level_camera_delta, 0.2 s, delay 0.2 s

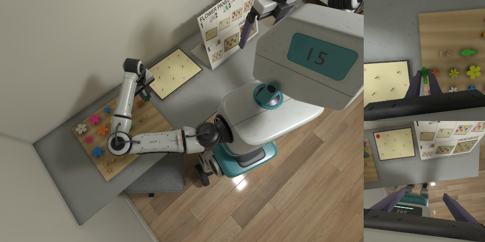R 277 557 545, 0 100 0, 90 0 43, 128. L -201 860 456, 0 100 1, -71 1 -71, 22. Base. Camera 930, -2 94 35, 100 2 0

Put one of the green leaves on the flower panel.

R500500500 L503500519499534500491 B500500500
